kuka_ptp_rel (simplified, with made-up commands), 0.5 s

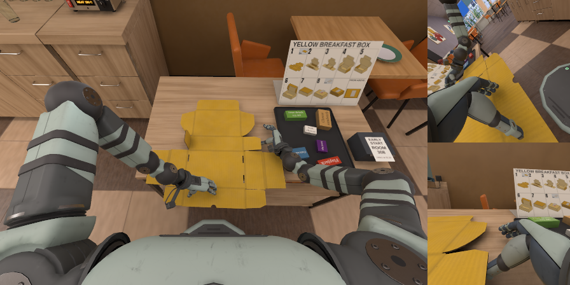R joints 54 49 65 80 -38 18 -44, 567 -227 763, 48 64 -60, 87 -45 21, 81, tips 12 -10 103, 18 89 104, 3 90 106, -10 90 102. L joints 99 14 18 120 -17 12 -95, 290 46 768, -12 -2 -99, -13 99 0, 81, tips 13 10 103, 18 -89 104, 3 -89 105, -11 -90 102. Torso joints 750. Base. Head 0 60. Camera 120 -1 1466, 50 0 -87, 0 -100 0

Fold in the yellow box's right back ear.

R: PTP_REL {A1 0.08, A2 0.14, A3 -0.04, A4 0.33, A5 -0.06, A6 0.13, A7 -0.15}
L: PTP_REL {A1 2.44, A2 -2.61, A3 1.18, A4 -17.62, A5 1.38, A6 -13.49, A7 4.85}
